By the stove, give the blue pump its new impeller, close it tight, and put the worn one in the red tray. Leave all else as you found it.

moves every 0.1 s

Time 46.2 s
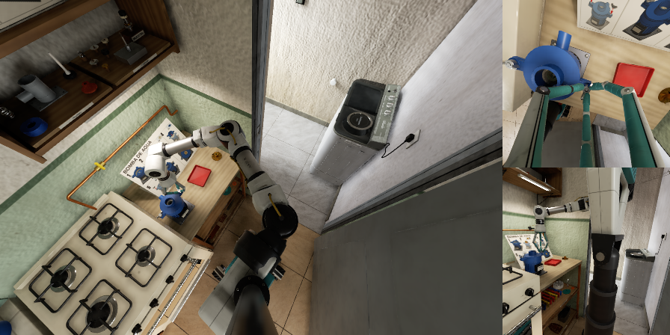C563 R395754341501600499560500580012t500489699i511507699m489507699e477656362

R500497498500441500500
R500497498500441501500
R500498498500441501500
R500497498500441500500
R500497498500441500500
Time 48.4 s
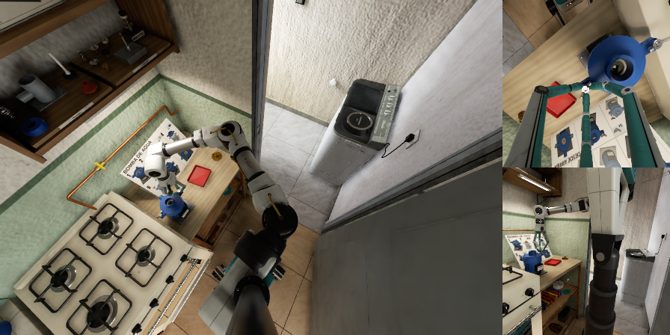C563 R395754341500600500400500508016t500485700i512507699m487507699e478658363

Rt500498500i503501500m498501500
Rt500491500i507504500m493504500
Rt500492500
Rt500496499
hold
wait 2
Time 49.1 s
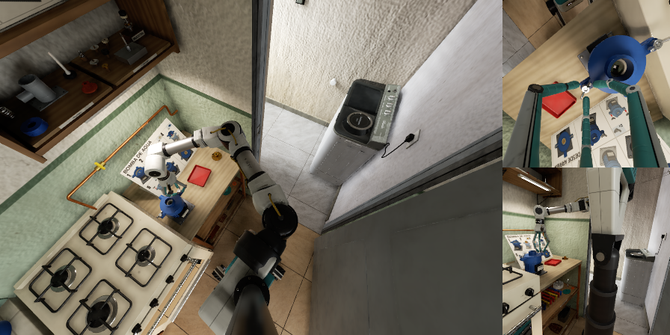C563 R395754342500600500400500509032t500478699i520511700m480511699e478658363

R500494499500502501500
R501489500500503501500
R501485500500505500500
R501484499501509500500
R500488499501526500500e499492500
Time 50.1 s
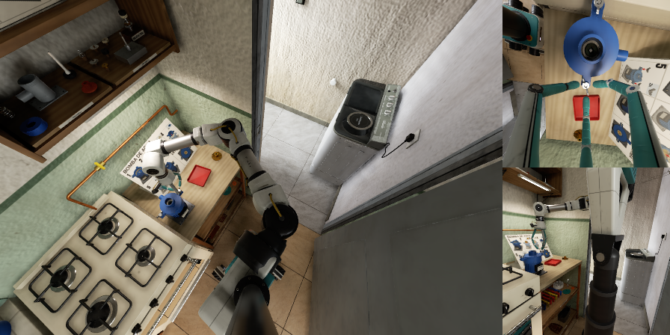C563 R395749342500600500447500585032t500478699i519511700m480511699e478654363

R500498498500568500500
R500498498500568500500
R501499498500568500500
R501499499500568500500
R501499499500568500500e499497500
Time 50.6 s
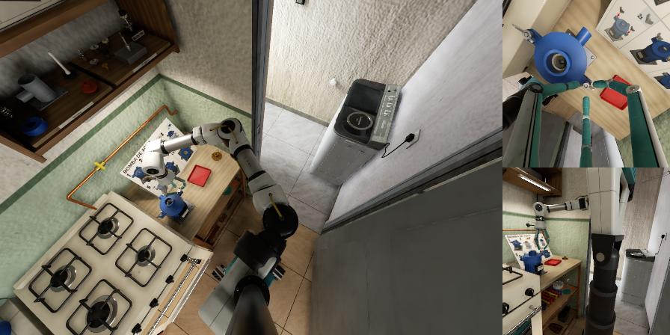C563 R395749341500600500541500591032t500478699i519511700m480511699e478654363

R501498499500568500500
R500498498500569500500
R501499498500569500500
R500499499501569500500
R500499499501568500500
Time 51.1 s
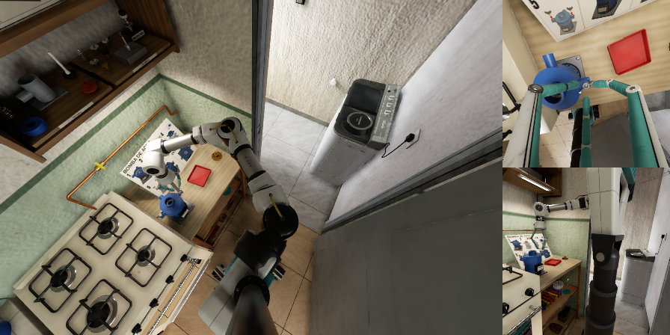C563 R395748341500600499599500517032t500478699i519511700m480511699e478652363

R500499498500568500500
R500499498500568500500e500498500
R501499499500568500500
R500499499500568500500
R500500498500568500500
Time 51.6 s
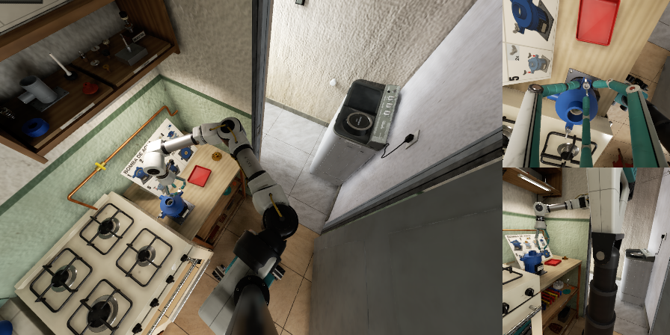C563 R394750342499600500569500428032t500478699i519511700m480511699e478653363

R500499498500569500500
R500499498500569500500e499497500
R500499498500568500500
R500499498500568500500
R500499498500565500500
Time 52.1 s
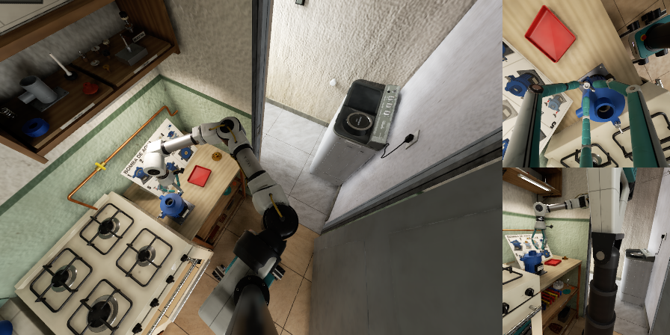C563 R394750342499600500479500402032t500478699i519511700m480511699e478652363

R500498499500551500500
R500499499500533500500
R500504499500516500500
R501510499
R500514498
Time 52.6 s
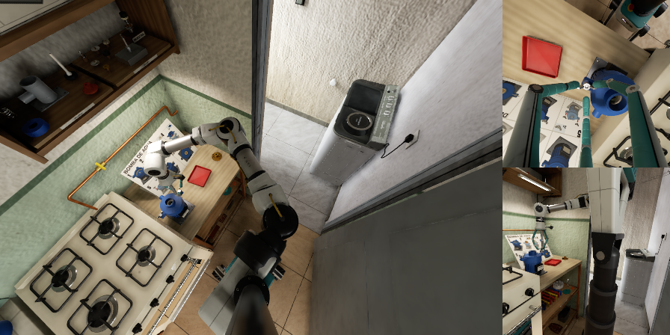C563 R395752342500600500443500418032t500478699i519511700m480511699e478652363

R500514498
R500510498500500500500
hold
hold
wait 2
Rt500504500i495498500m504498500
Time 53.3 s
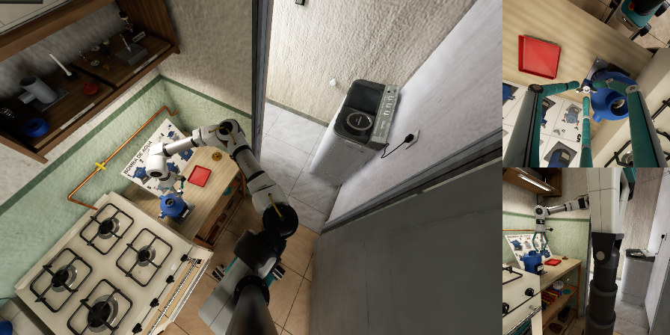C563 R395756342500600500443500418032t500478699i519511700m480511699e477654363

hold
Rt500504500i496498500m504498500
Rt500504500i496497500m504498500
Rt500504500i496497500m504498500
Rt500505500i495497500m504497500
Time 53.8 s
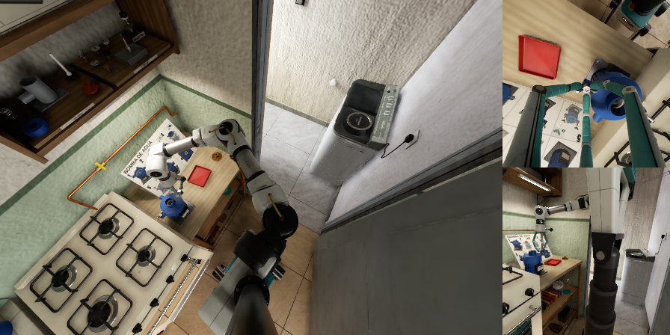C563 R395756342500600500443500418019t500484699i513507700m487508699e477654363

Rt500505500i499500500m504497500
Rt500505500m504497500
Rt500506500m500500499
Rt500507499m500500499
Rt500508499
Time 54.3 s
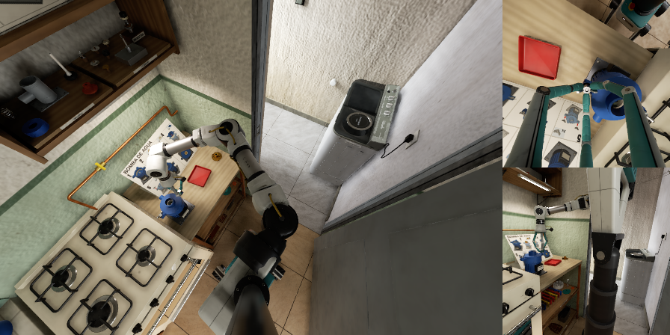C563 R395755342500600500443500418015t500488701i513508700m488507699e477654362

Rt500508499
R499499498500497500500t500508499m499500500
R499499497500482500500t500506498i494496498m504497499
R498499497500464500500t500510495i488493495m511493496e500500500
R498499497500451500500t500515493i483490493m517490493
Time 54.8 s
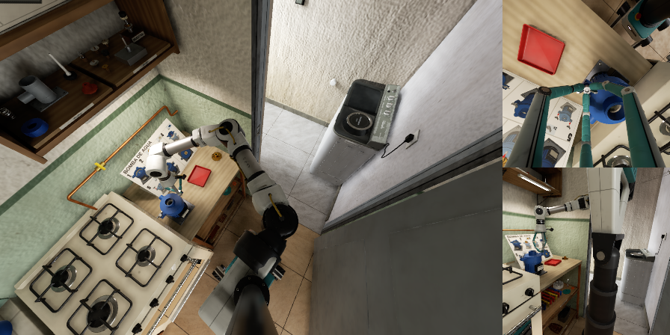C563 R394755342500600500464500407012t500489700i512507699m488506699e477654362

R499499498500445500500m516492494
R499498498500443500500i484492494
R499498497500442500500
R499497497500442500500
R499497497500442500500e500501500
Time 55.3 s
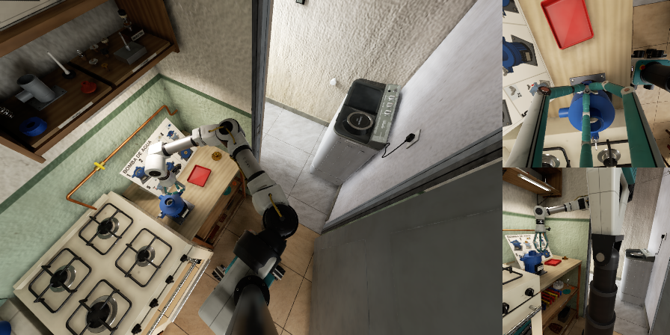C563 R394754342500600500542500409011t500490699i511506699m488507699e477654362

R500497497500442500500
R500497497500442500500
R500497497500443500500
R501497497500443500500
R501497497500443500500
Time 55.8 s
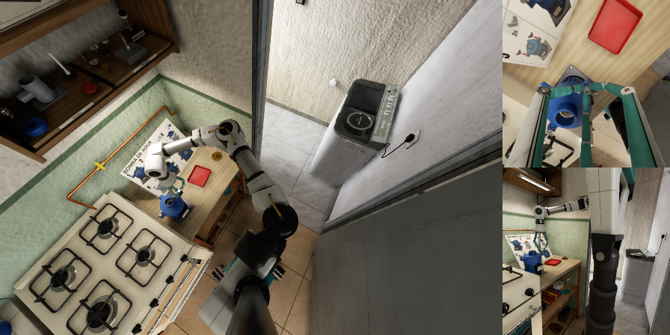C563 R394754341500600500595500470011t500490699i511506699m488506699e477655362

R501497498500443500500
R502497498500443500500e502501501
R502497499500443500500
R502497499500443500500t500513495i486493494m517493493
R502497499500443500500
